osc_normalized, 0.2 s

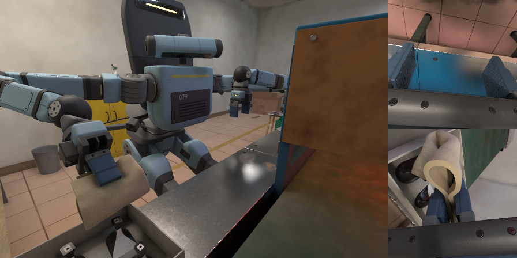R 475 -589 877, 81 1 -59, 59 1 81, 12. L 361 80 879, 0 0 -100, 0 100 0, 94. Camera 794 -700 1060, -65 70 -29, 73 68 -1

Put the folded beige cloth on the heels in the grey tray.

[0.016, -0.164, -0.042, 0.003, -0.026, 0.007, 0.85, 0.000, 0.000, 0.000, 0.000, 0.000, 0.000, -1.00]
